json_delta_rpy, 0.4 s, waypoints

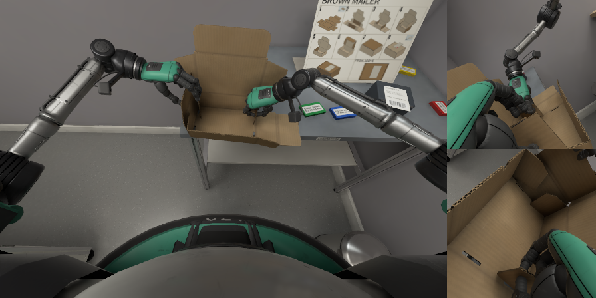R 507 -113 36, 23 -2 -97, 13 99 1, 0, tips 16 35 106, 20 49 107, 7 45 59, -10 43 56, -22 42 51. L 471 107 152, -4 -52 -85, 6 85 -52, 47, tips 16 -16 124, 24 -78 126, 6 -77 125, -10 -40 66, -21 -39 60. Base. Head 0 57. Camera 86 1 515, 50 0 -87, 0 -100 0

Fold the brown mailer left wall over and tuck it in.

{"right": {"position": {"x": -1.7, "y": -2.4, "z": -18.1}, "rotation": {"roll": 0.2, "pitch": 1.6, "yaw": 0.2}, "thumb": {"thumb_x": 4.0, "thumb_y": 20.1, "thumb_z": -12.7}, "index": {"index_x": 4.1, "index_y": -15.8, "index_z": -12.9}, "middle": {"middle_x": -0.4, "middle_y": -0.4, "middle_z": 3.8}, "ring": {"ring_x": -0.1, "ring_y": 0.3, "ring_z": -0.2}, "little": {"little_x": 0.4, "little_y": 0.0, "little_z": 0.1}}, "left": {"position": {"x": 3.8, "y": -52.9, "z": -21.2}, "rotation": {"roll": -0.1, "pitch": -0.1, "yaw": -2.3}, "grip": 0.46, "thumb": {"thumb_x": -1.0, "thumb_y": -2.8, "thumb_z": 0.0}, "index": {"index_x": 0.0, "index_y": -0.2, "index_z": 0.0}, "middle": {"middle_x": 0.0, "middle_y": 0.7, "middle_z": 0.0}, "ring": {"ring_x": 0.0, "ring_y": 0.0, "ring_z": 0.2}, "little": {"little_x": -0.5, "little_y": -0.1, "little_z": 0.0}}, "base": {"forward": 0.0, "left": -0.1, "turn_left": 0.0}}
